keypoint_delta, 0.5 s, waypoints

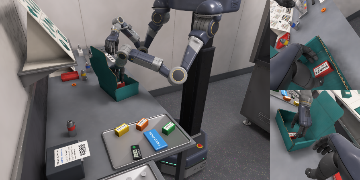R -159 398 1226, -6 98 -20, -26 -21 -94, 52, tips 15 13 124, 21 80 125, 4 80 125, -13 81 122, -27 83 109. L -118 510 1036, 0 100 0, 57 0 -82, 46, tips 15 -16 125, 23 -77 126, 6 -77 125, -10 -40 66, -21 -39 60. Base. Camera 570, -2 50 87, 100 4 0

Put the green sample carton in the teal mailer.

R500500500502500504499498495t500500500i500499500m500500500r500500500l500500500 L543452416510499491489499508t500508500i500492500m500492500r500500500l500500499 B500500500
